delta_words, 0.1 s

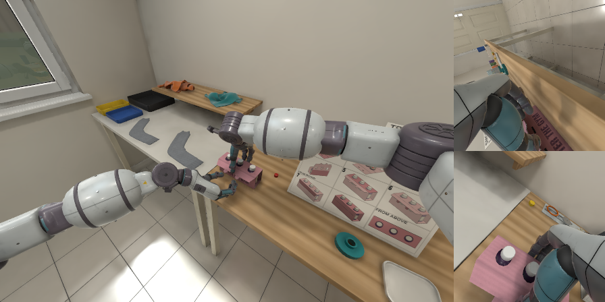R 58 503 551, -7 99 -10, 60 12 79, 82, tips 21 7 153, 29 109 155, 6 109 155. L -6 523 470, 59 34 73, -70 -24 68, 42, tips 21 -27 153, 30 -89 155, 6 -89 155. Base. Head 9 38. Camera 582, 0 61 79, 100 0 0

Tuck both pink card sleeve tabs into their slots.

R down 2 tipaway 0 close 1t502501500i500500500m500501500 L right 2 up 6 away 3 tipaway 0 open 1t500500500i500500500m500500500 E499500
